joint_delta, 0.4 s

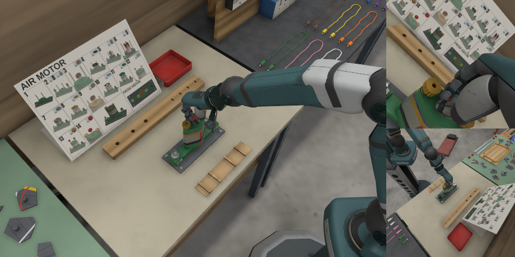R joints 42 20 110 10 0, 493 -370 155, 3 -3 -100, 75 -66 4, 3, tips 20 37 123, 21 53 123, 4 58 126. Torso joints 630. Base. Camera 514 237 964, -2 -58 -82, -100 3 0

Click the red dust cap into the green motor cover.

R502502500500499497t496508498i499498500m501494498 B500500500
